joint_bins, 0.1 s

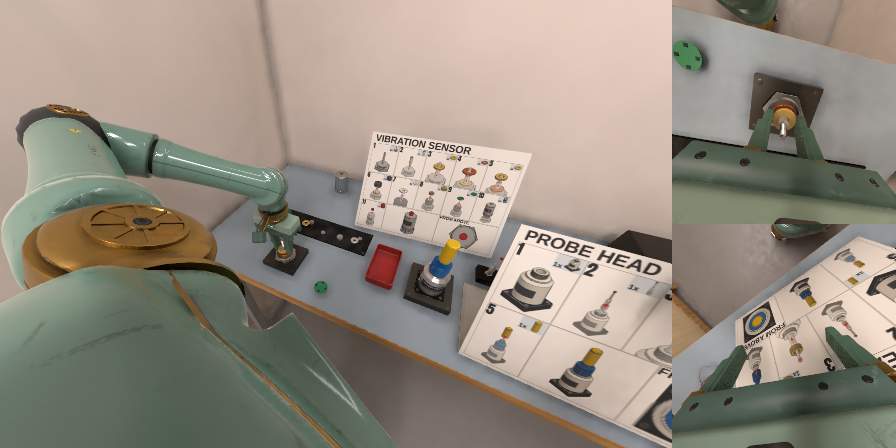R joints 121 33 -119 80 -96 97 -173, 547 -226 250, 0 0 -100, -5 100 0, 110. L joints 63 100 -88 125 97 -74 72, 270 459 53, 0 0 -100, -39 92 0, 31. Torso joints 367. Base. Head 48 45. Camera 110 61 546, 47 53 -71, 74 -67 0

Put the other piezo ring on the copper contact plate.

128 128 128 128 128 128 128 255 128 127 127 127 127 129 128 62 128 128 128 128 128 128
